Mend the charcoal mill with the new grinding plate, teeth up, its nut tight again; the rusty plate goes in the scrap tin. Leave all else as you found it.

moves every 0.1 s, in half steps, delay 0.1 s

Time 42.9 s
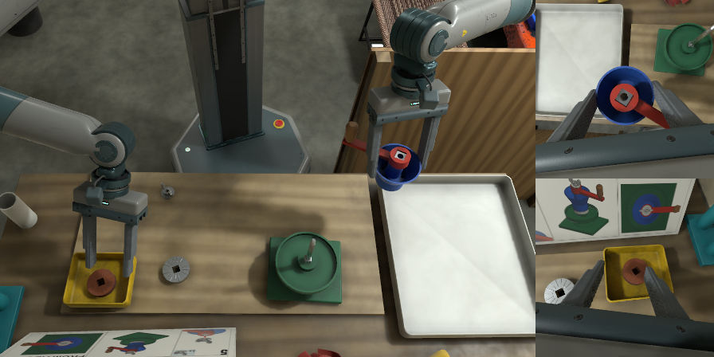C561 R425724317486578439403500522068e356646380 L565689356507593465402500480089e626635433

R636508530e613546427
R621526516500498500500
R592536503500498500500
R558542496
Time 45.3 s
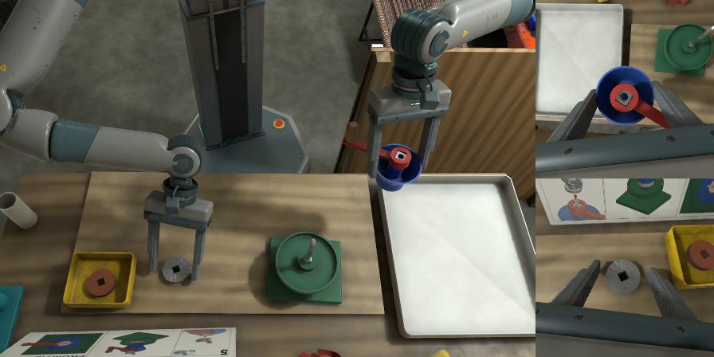C561 R453738319487578439402500520082e381661368 L565689356507593465402500480089e626635433

hold
hold
hold
R500498503500500500460
R500496503500500500460
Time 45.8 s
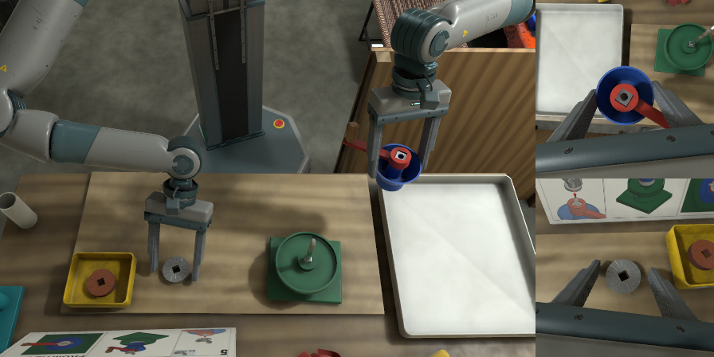C561 R453739319488578439402500520082e381662368 L565689356507593465402500480089e626635433

R500496503500500500460
hold
hold
R499490501
R500480503
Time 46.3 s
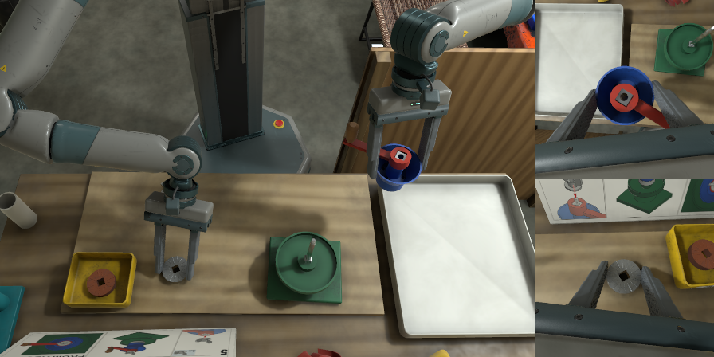C561 R453739319488579439402500520056e381662368 L565689356507593465402500480089e626635433

R504464501499498501500e504480490
R511448502500494500500
R528434502500486500500
R544426502500476500500
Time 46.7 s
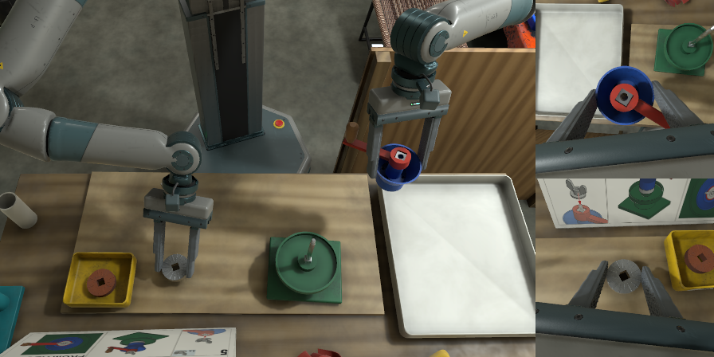C561 R454734319489579439402500519056e380659367 L565689356507593465402500480089e626635433

R565420500500466500500
R578420501500458500500
R589418501499454499500e518454478
R592418503499452499500
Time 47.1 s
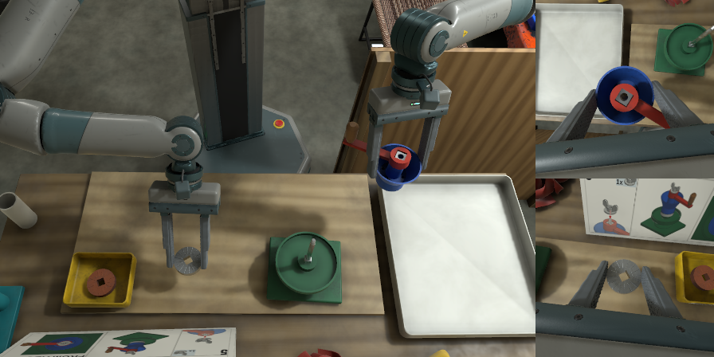C561 R466720319502579438400500497056e381652364 L565689356507593465402500480089e626635433

R592418503499450499500
R592418503500450500500
R592418503500450500500
R594416505499452499500e526448478
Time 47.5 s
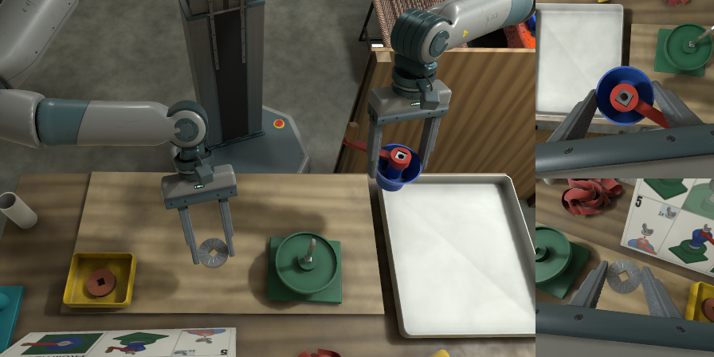C561 R479709319516579440404500473056e383646362 L565689356507593465402500480089e626635433

R594416505499452499500
R592418506499452499500
R592422506500452500500
R597428507500452500500
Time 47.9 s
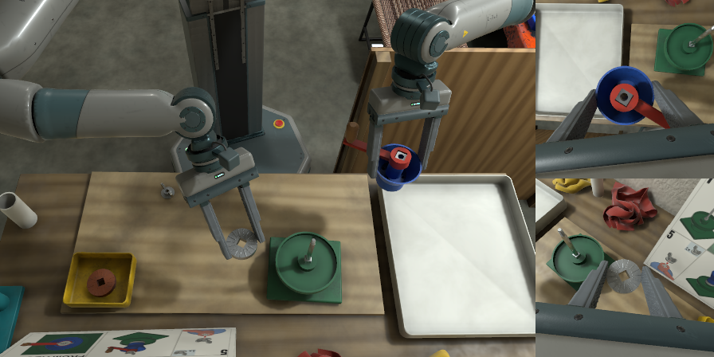C561 R494697319532579447414500449056e387638358 L565689356507593465402500480089e626635433

R605440507499452499500e554464477
R614456507499454499500e564472475
R615476505499460499500e575484474
R609492505499468499500e576498477
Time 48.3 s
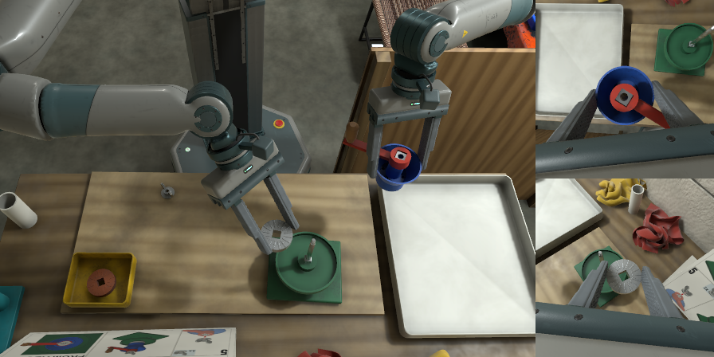C561 R511689320544579457430500428056e395632355 L565689356507593465402500480089e626635433

R585502505499478499500
R560508506499486499500
R531506504
hold
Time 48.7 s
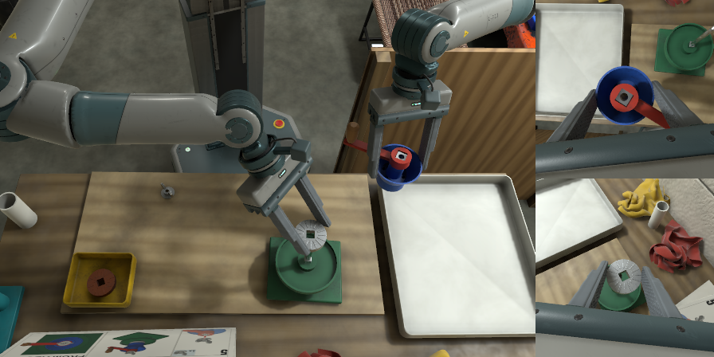C561 R525689321550578463440500420056e406632352 L566689356507593465402500480089e626634433

hold
hold
hold
R500500503
R500506503
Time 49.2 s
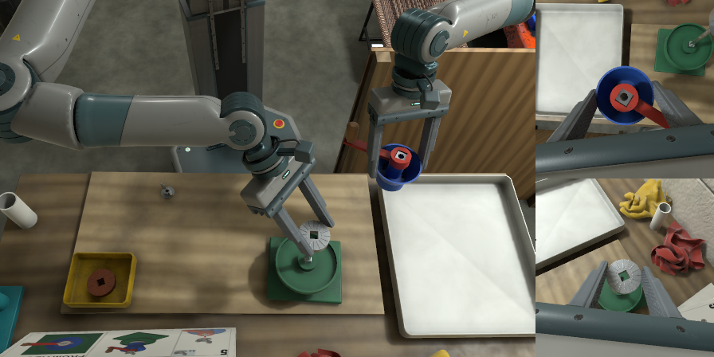C561 R526690321550578463440500420056e407632352 L565689356507593465402500480089e626634433

R502516504500502500500
R502530504
R500546503
R499560501
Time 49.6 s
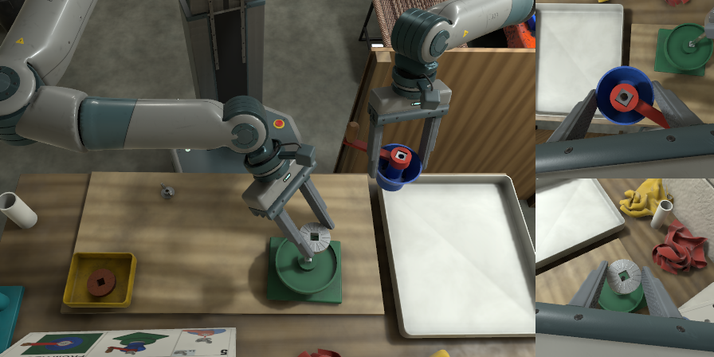C561 R526693321550578463440500420056e408634352 L565689356507593465402500480089e626634433

R499574501e507544504
R497586503e509550505
R497590503e510554507
R499586504e509554508
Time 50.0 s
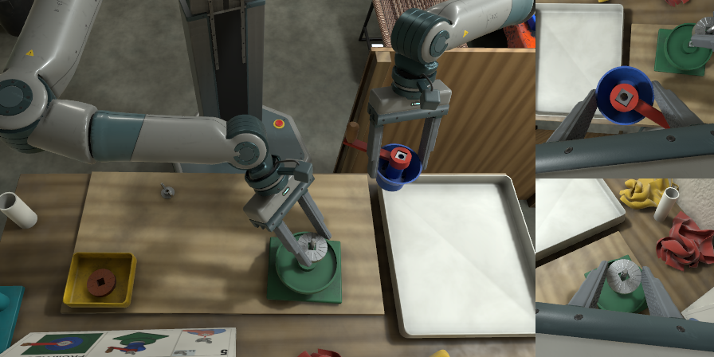C561 R526708320550578463440500420056e409643353 L565689356507593465402500480089e626635433

R499570504e510544507
R499554504
R499538504
R499526504
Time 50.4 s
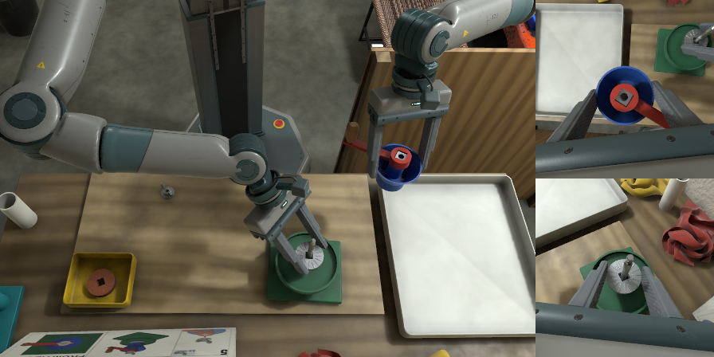C561 R526717320550578462440500420056e409648354 L565689356507593465402500480089e626635433

R499516504
R497510503
hold
hold
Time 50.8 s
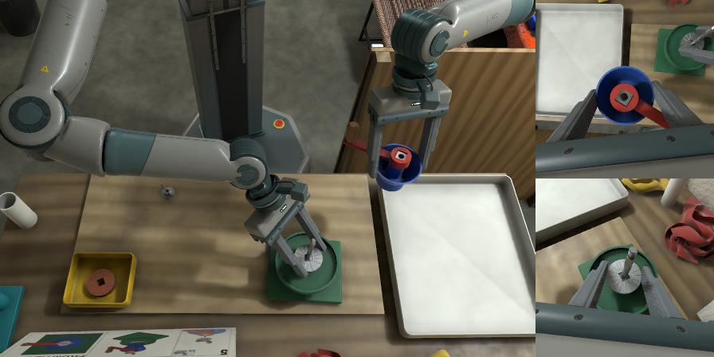C561 R526721321550578462440500420056e410651354 L565689356507593465402500480089e626635433

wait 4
R499496504
hold
hold
R499496504500500500521
hold
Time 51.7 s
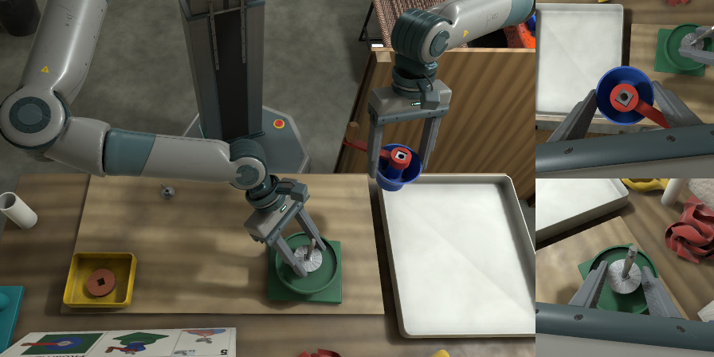C561 R526721321550578462440500420071e409651354 L565689356507593465402500480089e626635433

R497498503
hold
R496494504
R489486509
R479468516
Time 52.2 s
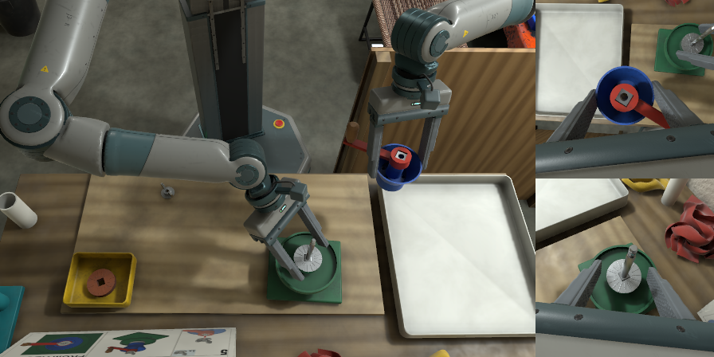C561 R526721321549578463440500420077e409651354 L565689356507593465402500480089e626635433

R467450527
R455436534501500499500
R442432542506504500500e446456505
R430444547514514499500
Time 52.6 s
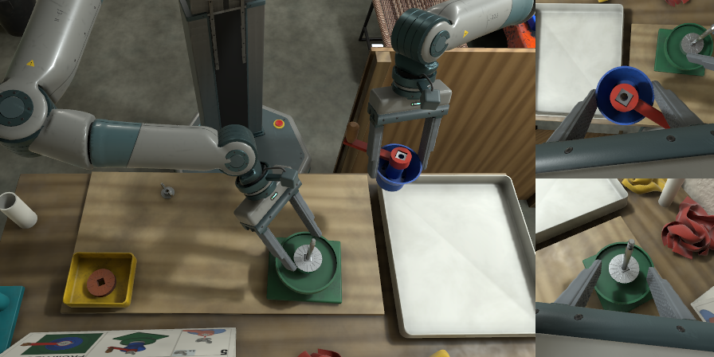C561 R519712325550578463439501421077e402646355 L565689356507593465402500480089e626635433

R416464556525530499500 L496492502
R402488562537544499500 L488488495500496500500
R392504567544556497500 L477480484500492500500
R385514568548562498500e433502528 L461468469500486500500
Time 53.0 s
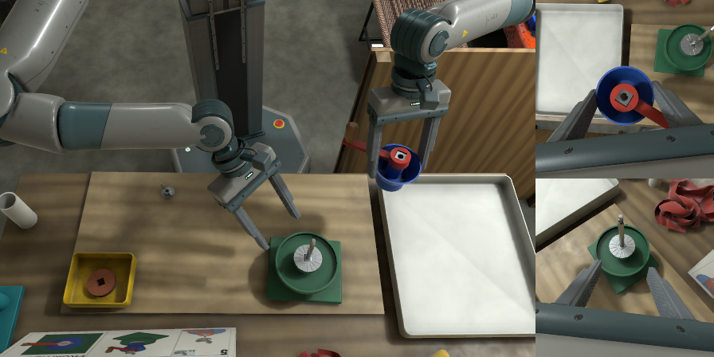C561 R505708334543584467425513435077e391644358 L564688355508593465402500479089e625634431

R381518570547566500500e432498530 L442456454500482500500
R381518570547568502500 L428448445500476500500
R381518573545570504500 L423442439499474501500
R383518571543572507500 L418444438499472501500
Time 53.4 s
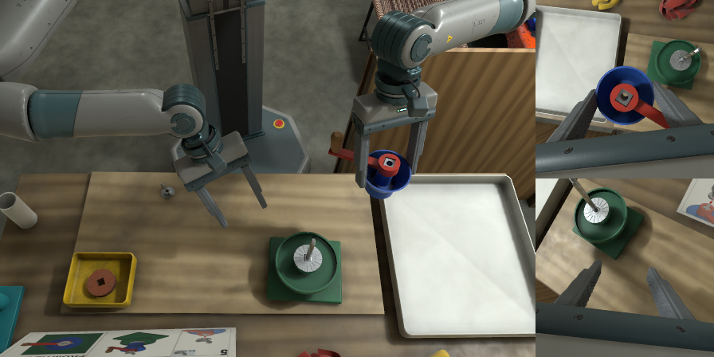C561 R489711343534590474409525466077e382643361 L556683348511594467405501469089e618632423

R381518573540572507500 L420446437497472500500
R383516571537574510500e442496536 L417456437497474500500
R381516573536574511500e439492539 L415468435499474499500
R384518573533576514500e448492536 L412482436499476501500
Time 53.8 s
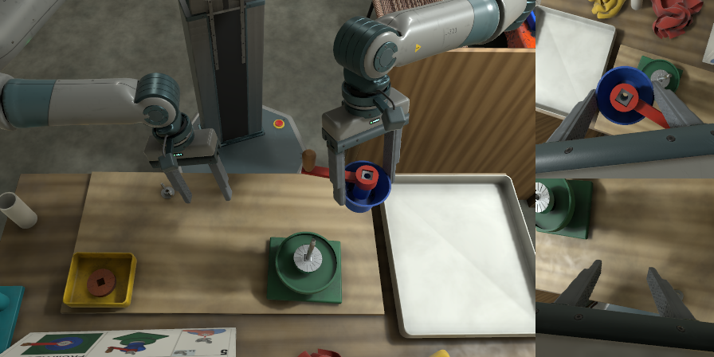C561 R470714354522596483403524510077e372644368 L543676337516594469411500455089e602627409

R385522571532576516500e448496539 L412494436499476501500
R395532567528576517500e458502534 L418504438497480500500
R408546559525574517500 L430514446497482500500
R430554547519564518500 L447522460497488500500
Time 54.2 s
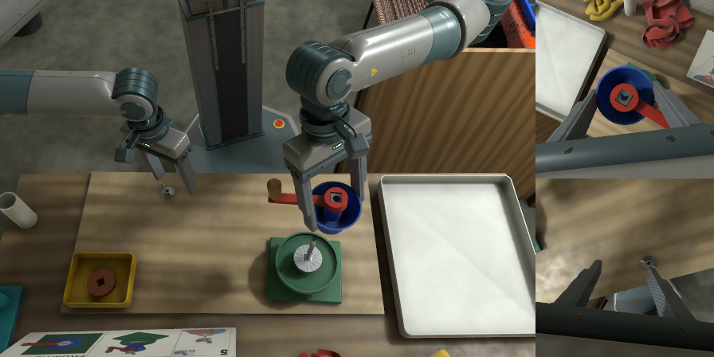C561 R452718364509599493415512552077e362643374 L530676326520594471417501444089e584625399

R452552535515550514500 L467526477499492501500
R474538522509532511500 L484522491
R488520513505518507500
hold
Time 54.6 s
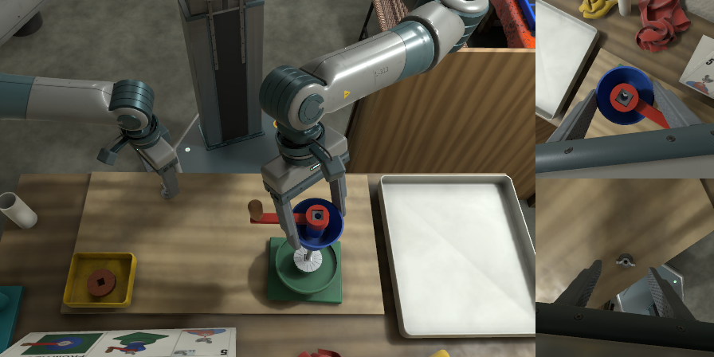C561 R443726369501600500432500574077e360646377 L524681321522594472420500440089e574627395

hold
L499494504
hold
hold
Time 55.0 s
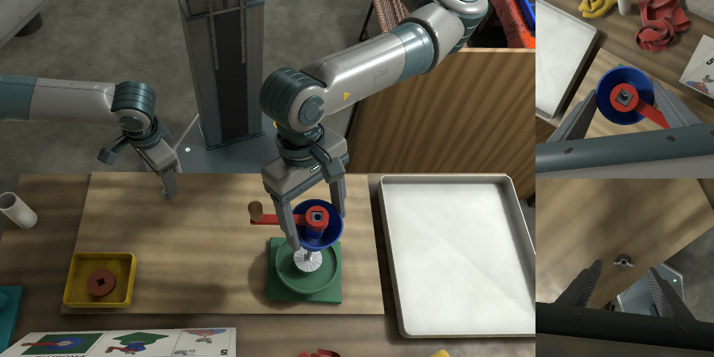C561 R443726369500600500433500575077e360646377 L524681321521594472420500440089e574627395

hold
R503498503 L504492504
R504498501
hold
R503498503
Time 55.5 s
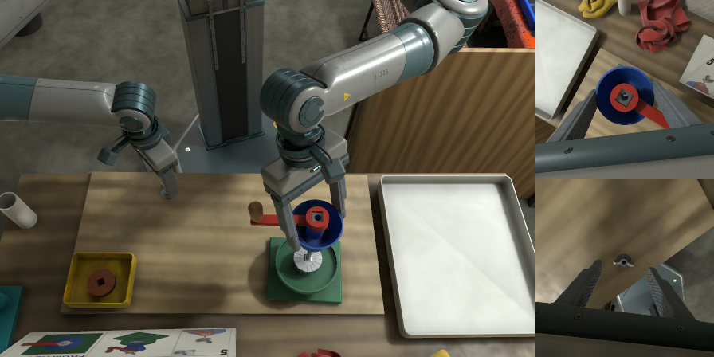C561 R443727369500600500433500575077e360646377 L524681321521594472420500440089e574627395

L502494504
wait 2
R502504504500500500483 L502496507
R502512504 L503500506
R501526501500498500500 L503508506
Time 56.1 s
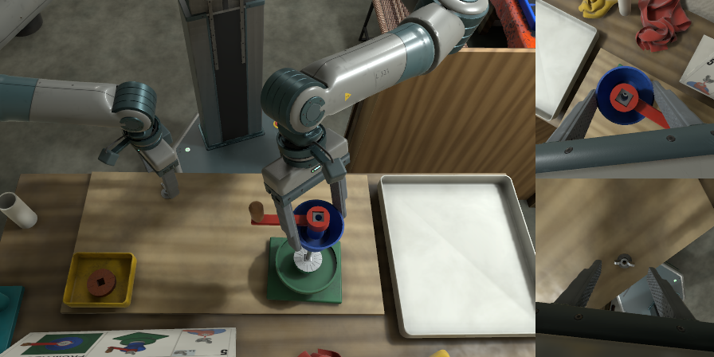C561 R444727369500600500433500575062e360647377 L524681321521594472420500440089e574627395

R501538501 L503516506
R501546501 L503524506
R502546504 L502526504
R502540504 L502530504
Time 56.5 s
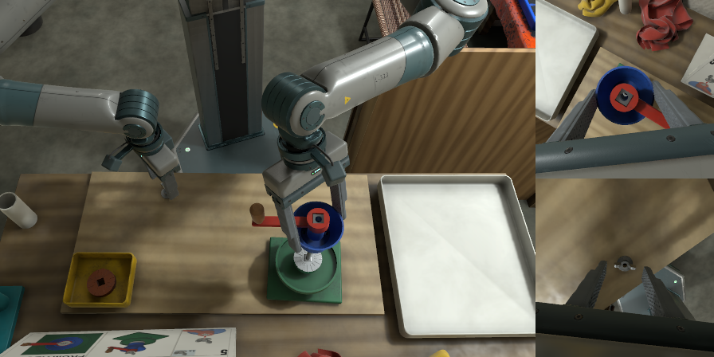C561 R444732369500600500433500574060e361649377 L525684321521594472420500440089e575629396

R502530504 L502532504
R500520503 L502538504
R500512503 L503544503
L502556504
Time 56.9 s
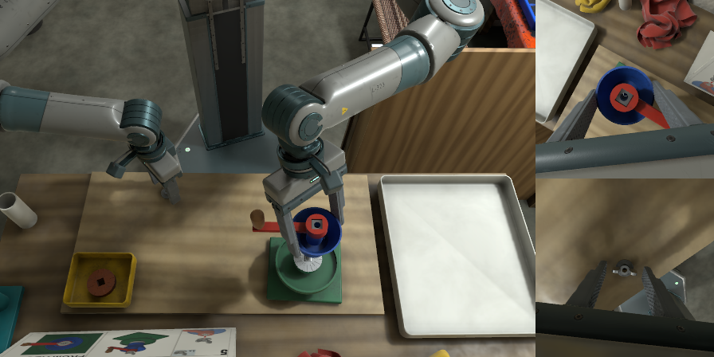C561 R444738369500600500433500574060e362652377 L525691321522594472420500440089e575634396

L502564504
L502566504
L502564504e493532502
L502550504
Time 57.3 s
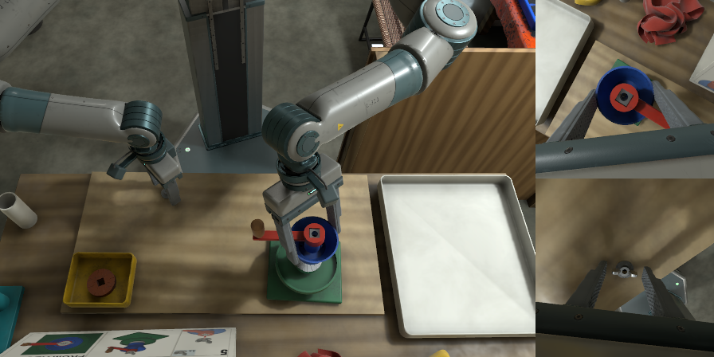C561 R444739369500600500433500574060e362652377 L525702321521594472420500440089e575640397

L502536504
L502522504
L502512504
hold
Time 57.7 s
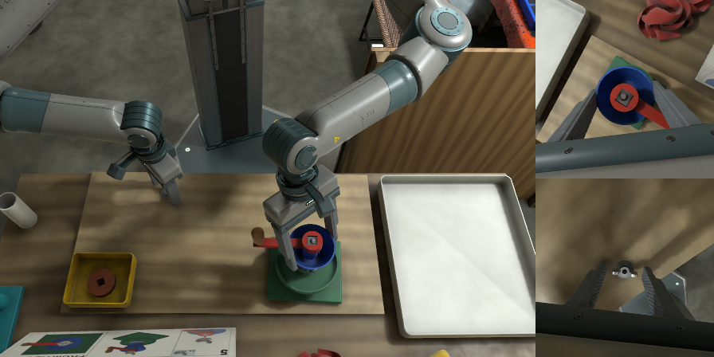C561 R444739369500600500433500574060e362653377 L525709321521594472420500440089e575643397

hold
hold
R501488501e501490496
R503474503e500484494
R503446503e498474493
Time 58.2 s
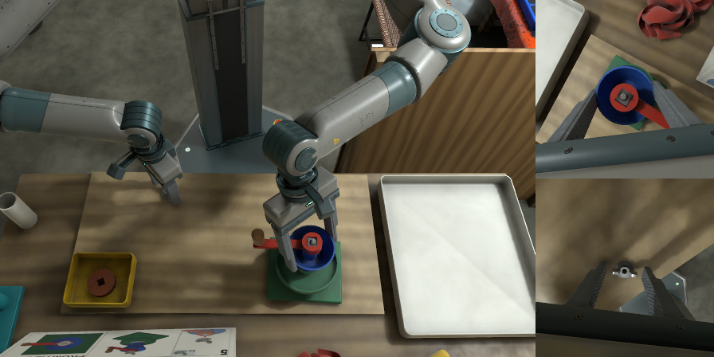C561 R444739369500600500433500574060e362651377 L525710321521594472420500440089e575643397

R502422504e493462493
R500396503
R500386503
R500398503
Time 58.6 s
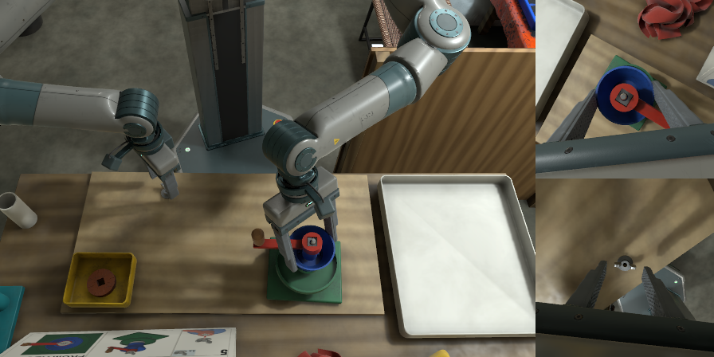C561 R444726369500600500433500574060e360645376 L525710321521594472420500440089e575643397

R502422504
R500452503
hold
hold
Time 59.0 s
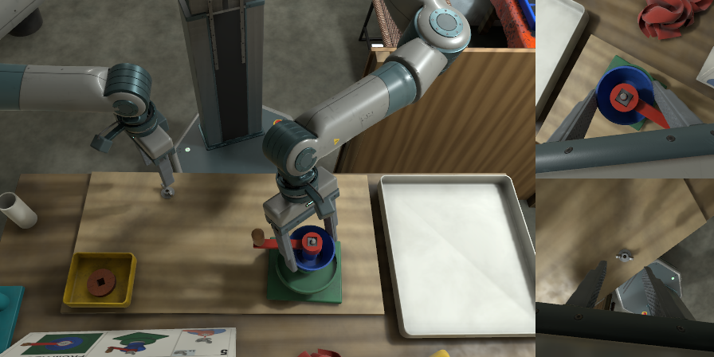C561 R444714369500600500433500574060e360641376 L525710321521594472420500440089e575643397

hold
hold
R502508504
R502518504
R502538504
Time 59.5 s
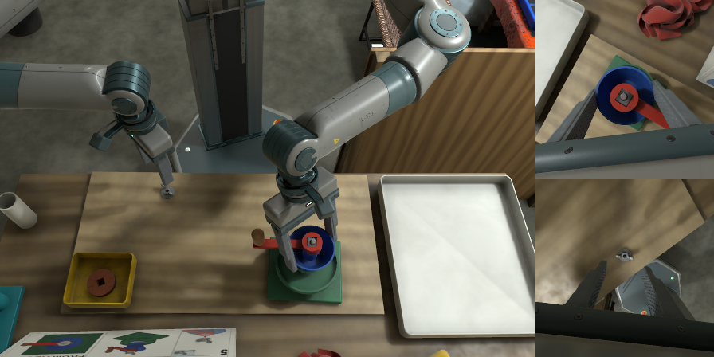C561 R444715369500600500433500574060e360641376 L525710321521594472420500440089e575643397

R503554503
R501568501
R500576503
R500576503e509534502
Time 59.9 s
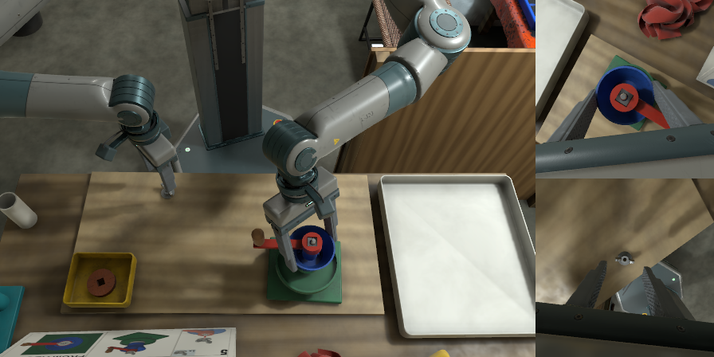C561 R444723369500600500433500574060e360645376 L525710321521594472420500440089e575643397

R502574504e507528501
R503562503
R502550504
R500534503
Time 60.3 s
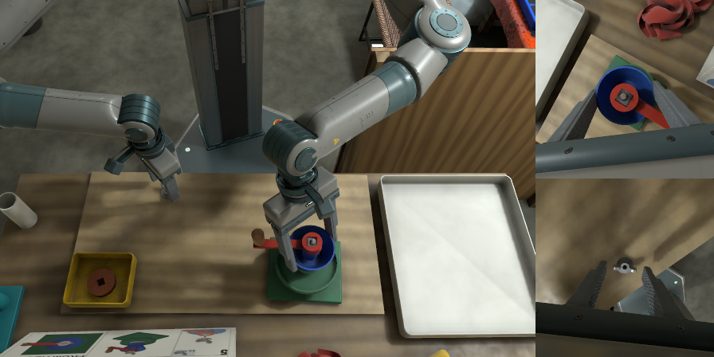C561 R444735369500600500433500574060e361649377 L525710321521594472420500440089e575643397

R500520503
hold
hold
hold
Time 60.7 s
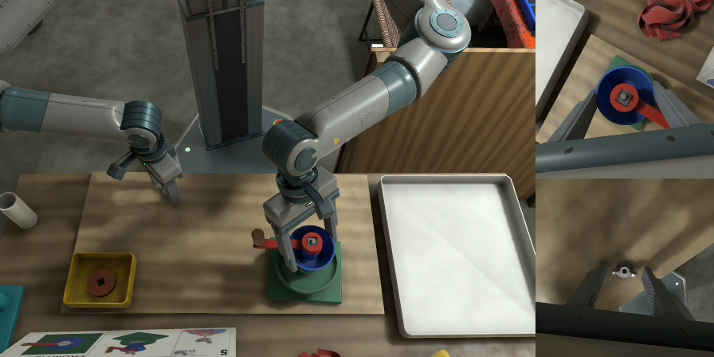C561 R444739369500600500433500574060e362652377 L525710321521594472420500440089e575643397

hold
R502488504
R502474504
R501448501
R501422501
R500396503
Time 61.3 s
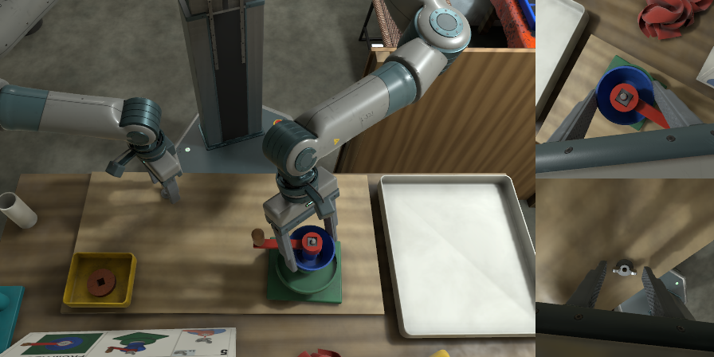C561 R444735369500600500433500574060e361649377 L525710321521594472420500440089e575643397

R500384503
R502398504e494452492
R502422504
R502454504
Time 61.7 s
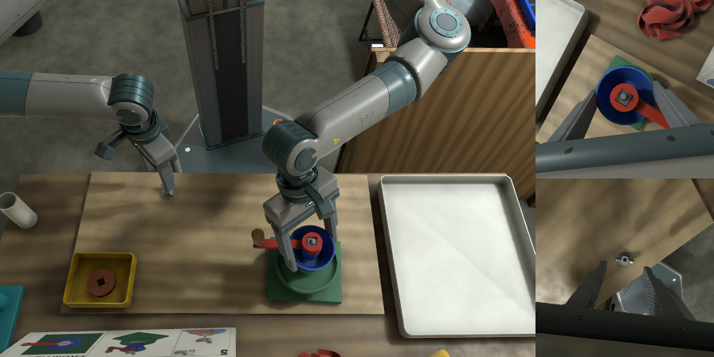C561 R444718369500600500433500574060e360642376 L525710321521594472420500440089e574643397

hold
hold
R500496503
hold
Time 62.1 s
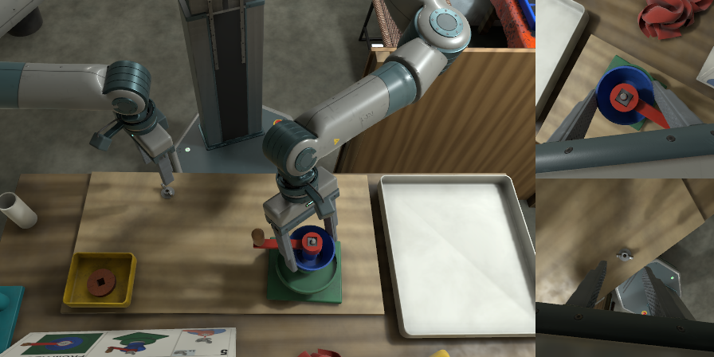C561 R444714369500600500433500574060e360640376 L525710321521594472420500440089e574643397

hold
R501506501
R500518503
R502538504
R502556504
R503568503
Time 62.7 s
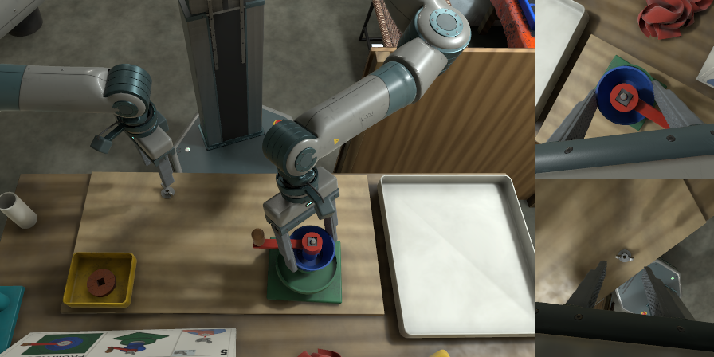C561 R444718369500600500433500574060e360643376 L525710321521594472420500440089e575643397

R500576503
R502576504
R500572503
R500562503
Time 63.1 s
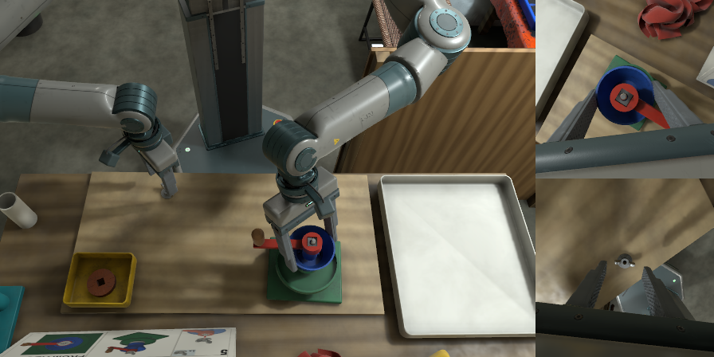C561 R444730369500600500433500574060e361649377 L525710321521594472420500440089e575643397

R500550503e506518500
R500534503
R502520504
hold
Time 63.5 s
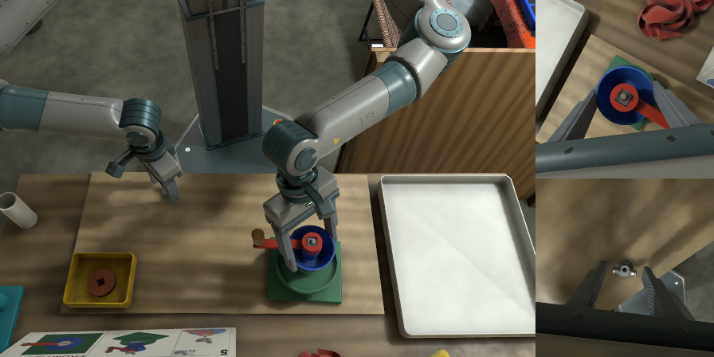C561 R444738369500600500433500574060e362651377 L525710321521594472420500440089e575643397

hold
R501500501
hold
hold
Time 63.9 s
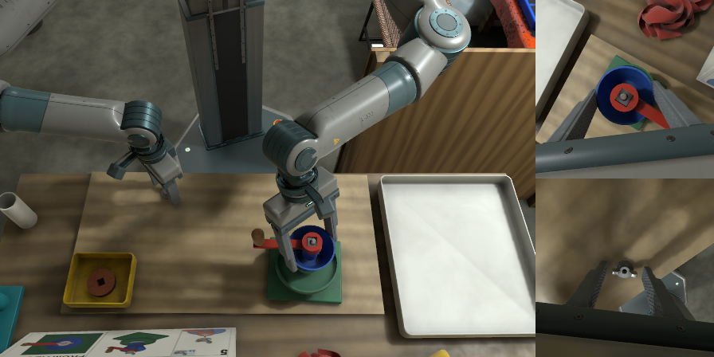C561 R444739369500600500433500574060e362652377 L525710321521594472420500440089e575643397

hold
R500496503500500500469 L500500503499500499526
hold
hold
R501498501
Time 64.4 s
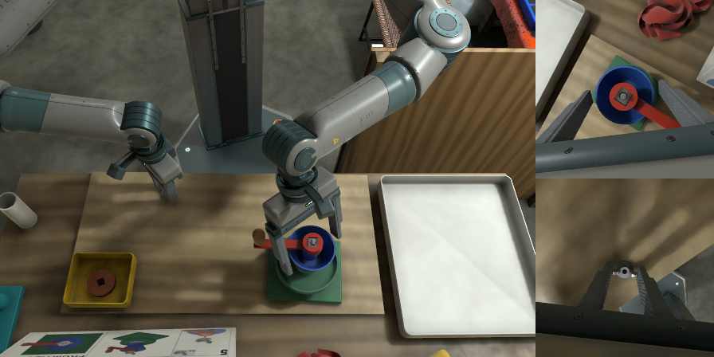C561 R444739369500600500433500574041e362652377 L525710321522593471420500440115e574643397

R501494501 L502494504
R503486503 L499482507
R504468501500496500500 L493462513
R508444500500490500500 L487438520
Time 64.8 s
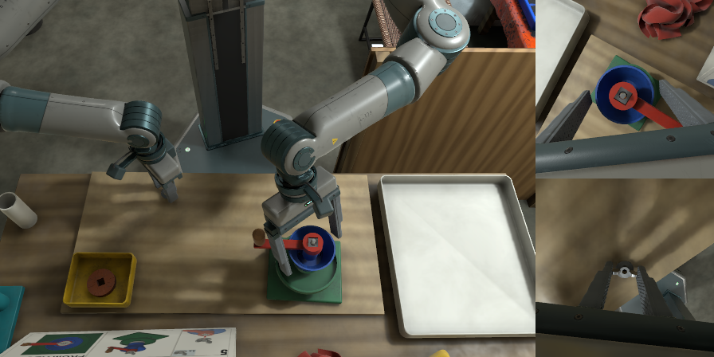C561 R444738369500600500433500574041e362651377 L525709321522593471420500440115e574642397

R522422491500482500500 L483416525
R540406480500474500500 L480398528
R565404465500470500500 L489394533500502500500
R584412453500466500500e578470436 L505400542499506499500
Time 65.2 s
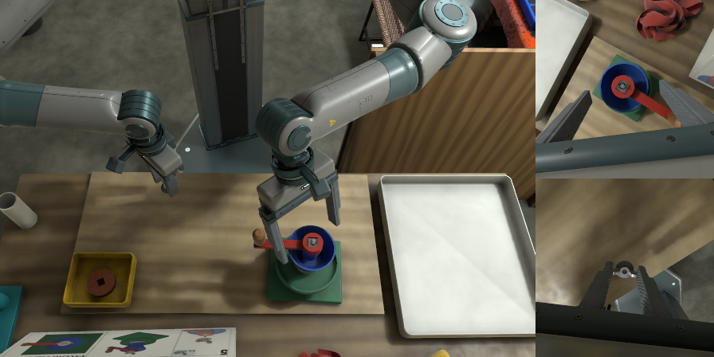C561 R446728367500600500427500568041e363648375 L522698324522593471420500440115e575637396

R600420442500464500500e595470430 L533424555494514495500
R608424439499462501500e607466428 L564454570490524493500
R612426437499462501500 L588482581486532492500
R612426437497462500500 L604502591484536491500
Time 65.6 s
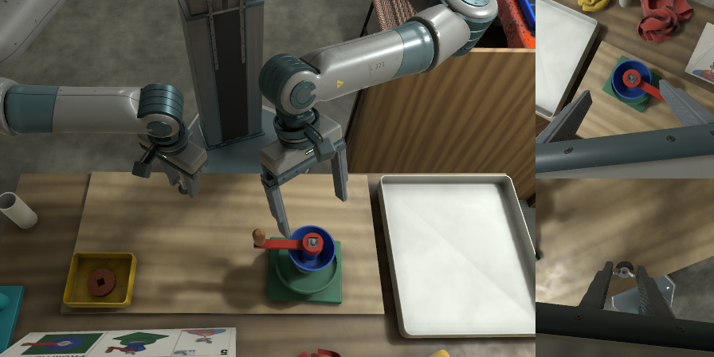C561 R460715359500600501415500553041e376643364 L525685331522592467416500445115e583630399

R612428437499462499500 L609512595481538491500
R611428436499462499500 L610514596481538491500
R611428436499462499500 L607514596483538492500
R611428436499462499500 L604514593483538495500
